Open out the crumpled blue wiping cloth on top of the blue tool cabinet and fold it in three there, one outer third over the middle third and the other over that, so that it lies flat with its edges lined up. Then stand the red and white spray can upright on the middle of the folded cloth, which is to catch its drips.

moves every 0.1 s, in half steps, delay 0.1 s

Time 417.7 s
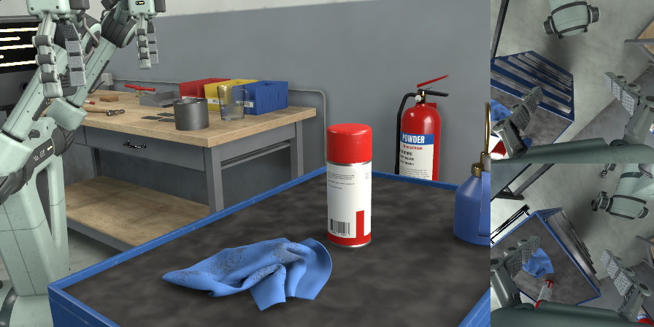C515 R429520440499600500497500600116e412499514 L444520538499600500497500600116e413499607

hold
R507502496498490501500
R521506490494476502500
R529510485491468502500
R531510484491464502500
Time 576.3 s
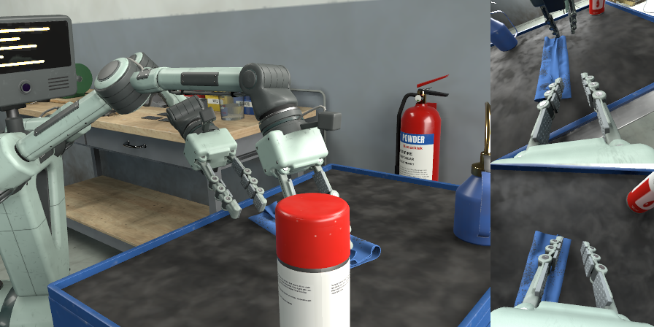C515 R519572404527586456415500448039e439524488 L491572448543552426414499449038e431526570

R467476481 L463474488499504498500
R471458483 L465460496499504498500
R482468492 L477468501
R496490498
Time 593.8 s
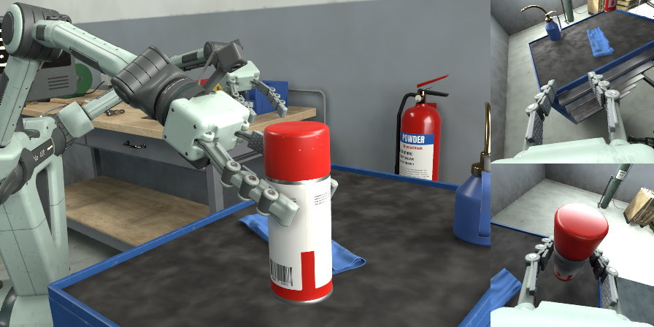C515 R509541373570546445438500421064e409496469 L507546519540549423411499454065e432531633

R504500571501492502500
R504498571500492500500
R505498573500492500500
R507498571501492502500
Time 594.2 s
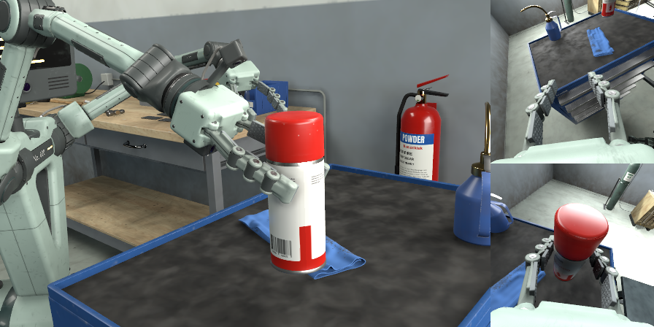C515 R510541389573546449443499418064e403491476 L507546519540549423411499454065e432531633

R505498573501492502500
R504498571500494500500
R502498570500494500500
R504498571502492499500
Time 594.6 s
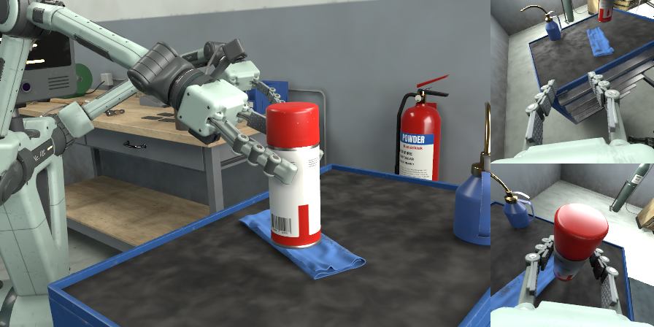C515 R511541405575546453447499415064e400488485 L507546519540549423411499454065e432531633

R505498573502492499500
R502500570501492502500
R502506551e495498531
R501512531500498500500e501502523
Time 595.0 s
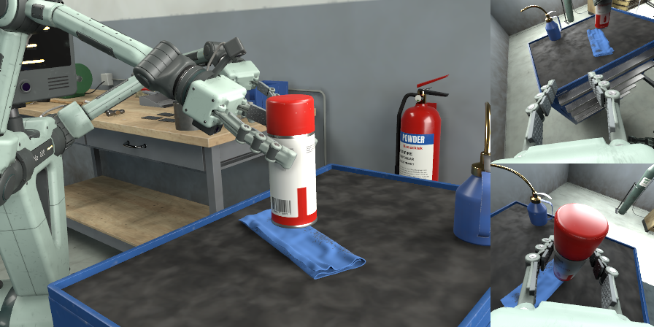C515 R511541420578546457452500412064e396487492 L507546519540549423411499454065e432531633

R499518523500498500500e504502520
R499514523e506502522
R499514523500498500500e507504523
R499514520e506506522
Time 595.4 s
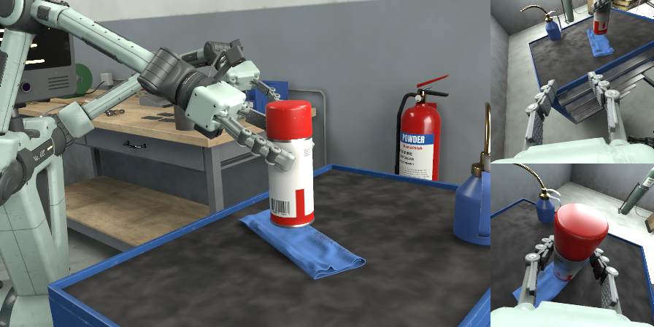C515 R511545425578546458453500412064e397487496 L507546519540549423411499454065e432531633

R499508511e503504513
Re502500506
Re503500503
Re500500500
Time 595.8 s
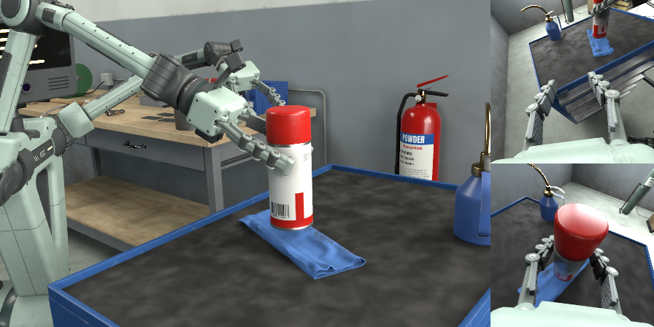C515 R512547427578546458453500412064e398488498 L507546519540549423411499454065e432531633

Re500500500
Re500500500
Re500500500
Re500500500
R500502500e501500502
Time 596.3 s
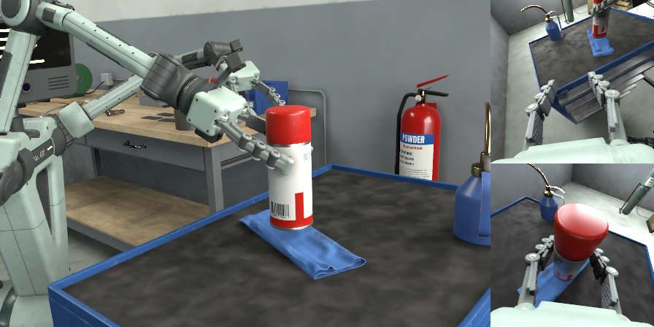C515 R512547427578546459453500412064e398488498 L507546519540549423411499454065e432531633

R501514502e510504502
R505528503e517508504
R504530502
R501522502
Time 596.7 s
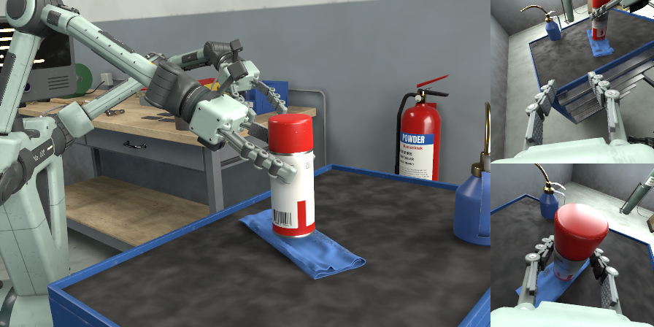C515 R512552427578546458453500412064e401490499 L507547519540549423411499454065e432531633

hold
hold
hold
R500502500
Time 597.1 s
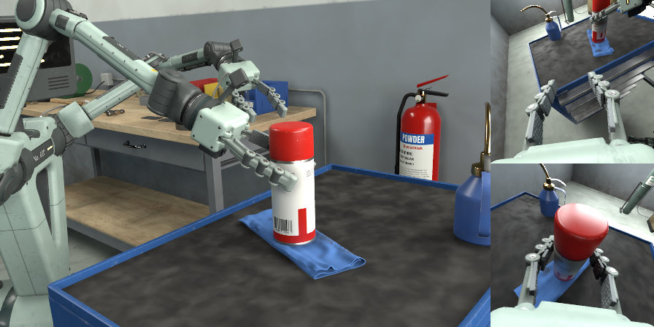C515 R512553428578546458453500412064e403490501 L507546519540549423411499454065e432531633

R500506500
R500506500e517514522
R497504500e517514525
R498502501
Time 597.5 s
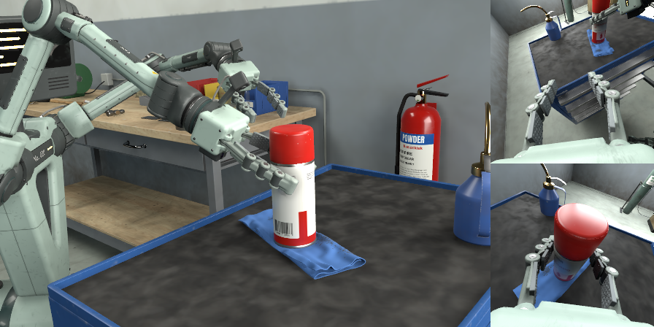C515 R512554428578546459453500412064e406493505 L507546519540549423411499454065e432531633

hold
hold
R500502500500500500540
R500502500500500500540e507506508
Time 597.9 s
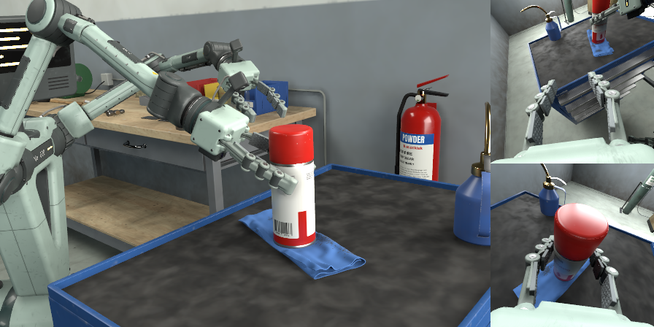C515 R512554428578546458453500412064e406493505 L507546519540549423411499454065e432531633

R500502500500500500540e506506510
R500500500500500500540e504504505
R500498500500500500539e501500502
hold
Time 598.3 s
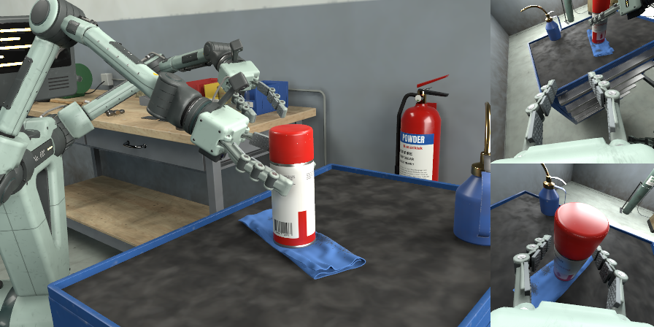C515 R512554428578546459453500412096e407494507 L507546519540549423411499454065e432531633

hold
hold
hold
hold
R482488510500500503500e487498519
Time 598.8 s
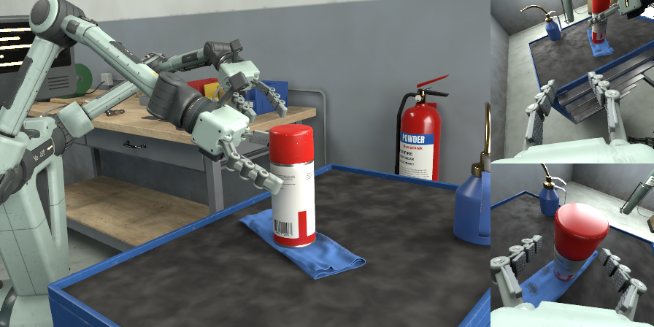C515 R512554428578546459453500412110e407494507 L507546519540549423411499454065e432531633

R463474519502500506500e471492534
R456466523502500506500
R457470521502500506500
R459472520502500506500
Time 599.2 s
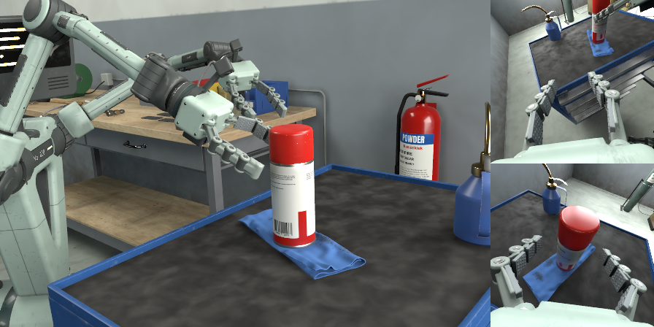C515 R504548432577550459453499412110e400492515 L507546519540549423411499454065e432531633

R459470517505500506500
R455474497506502510500
R452478473509504516500
R453482464510506518500
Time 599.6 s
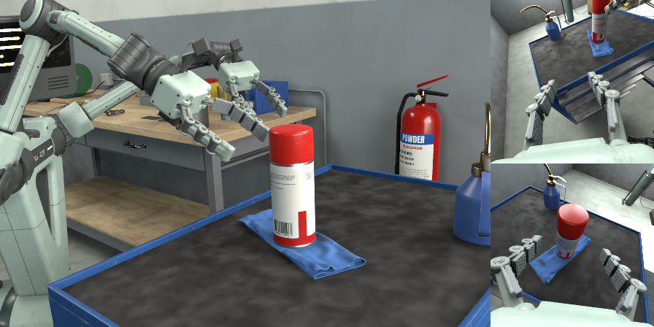C515 R494542432572557461452500412110e397493521 L507546519540549423411499454065e432531633

R451484466510508518500
R451482466510508518500
R450482464510506518500
R450482464510506518500
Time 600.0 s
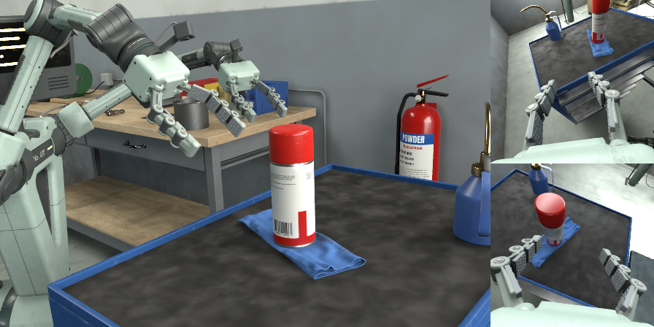C515 R483538424561569463448500415110e399493518 L507546519540549423411499454065e432531633

R451482463510508518500
R453482464510506518500
R457484466509506516500
R473490478505504509500
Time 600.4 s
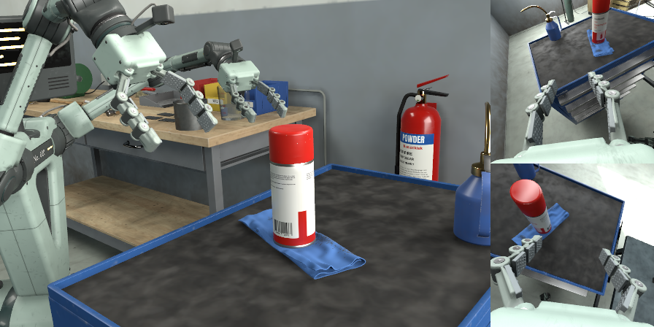C515 R472534416550579466444500417110e401491511 L507546519540549423411499454065e432531633

R492496494
hold
hold
hold
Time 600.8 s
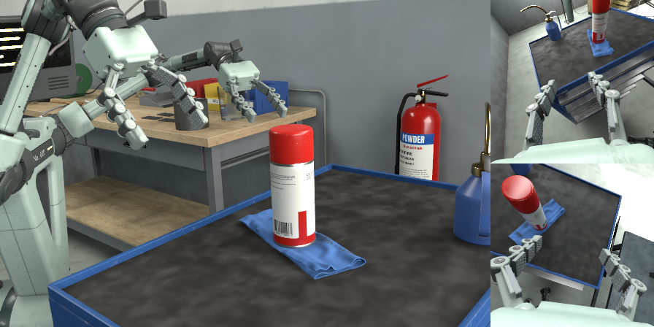C515 R471533415549580466443500418110e401491511 L507546519540549423411499454065e432531633

hold
hold
hold
hold
